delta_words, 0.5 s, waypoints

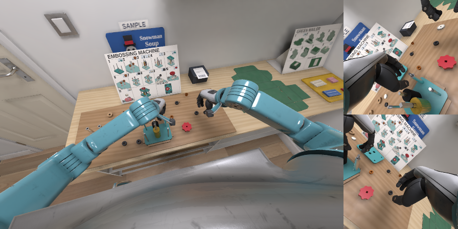R 147 440 313, 0 100 0, -32 0 95, 26, tips 15 26 124, 24 67 125, 7 67 126. L -52 478 298, 1 100 2, -12 2 -99, 24, tips 15 -28 124, 24 -68 125, 6 -67 124. Base. Camera 623, 0 85 53, 100 0 0

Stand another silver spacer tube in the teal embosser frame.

R right 0 tipaway 0t500501500m500499500 L left 193 up 26 near 15 cw 4 open 5t500503500i500499500m500497500 B500500500
